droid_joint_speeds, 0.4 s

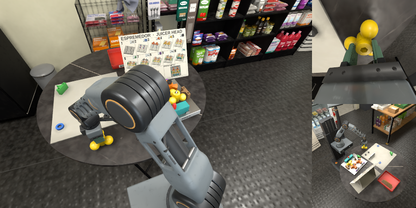R joints -36 28 106 0 46 -58, 419 264 64, 0 0 -100, -100 -8 0, 40. Torso joints 379. Base. Head -20 49. Camera 14 140 665, 62 -23 -75, -34 -94 0

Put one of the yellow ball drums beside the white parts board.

[0.00, 0.02, 0.00, 0.00, -0.02, 0.00, 0.68, 0.000, 0.000, 0.000, 0.000, 0.00, 0.00]
